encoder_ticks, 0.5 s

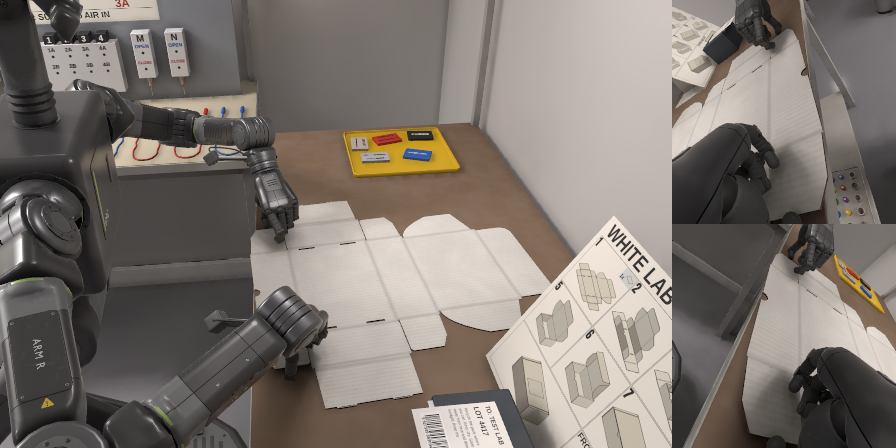R joints 35 72 -39 119 100 -60 -42, 359 -238 4, 1 6 -100, 26 96 6, 29, tips 16 16 107, 16 77 107, 6 44 75, -10 40 66, -21 39 59. L joints 43 51 -47 124 78 -67 -18, 362 112 4, 2 -6 -100, -25 97 -6, 29, tips 16 -16 107, 16 -77 108, 6 -44 74, -10 -40 66, -22 -39 60. Torso joints 275. Base. Camera 302 -920 720, 15 82 -56, 98 -20 -1
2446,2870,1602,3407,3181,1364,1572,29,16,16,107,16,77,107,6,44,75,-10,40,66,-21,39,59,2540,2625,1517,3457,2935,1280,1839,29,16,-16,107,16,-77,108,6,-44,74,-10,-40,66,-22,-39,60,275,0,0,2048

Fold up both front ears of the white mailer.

2482,2806,1555,3470,3039,1389,1776,14,16,21,104,16,77,107,7,44,74,-10,41,66,-21,39,60,2557,2649,1543,3348,3060,1258,1652,14,17,-19,105,16,-78,107,6,-43,74,-10,-40,66,-21,-39,60,276,0,0,2048
